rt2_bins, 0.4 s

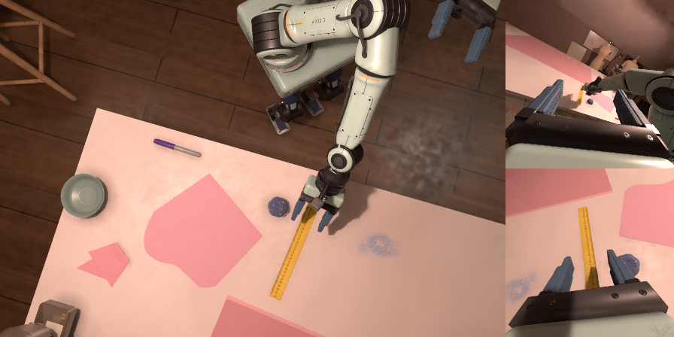R 433 -319 991, 44 -57 -70, -79 -61 0, 63. L 244 97 1240, 61 -79 -3, -74 -58 33, 94. Camera 340 -429 2025, -9 5 -99, 48 88 0

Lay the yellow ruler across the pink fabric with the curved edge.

0 135 130 88 133 132 126 84 128 128 128 128 128 128 0
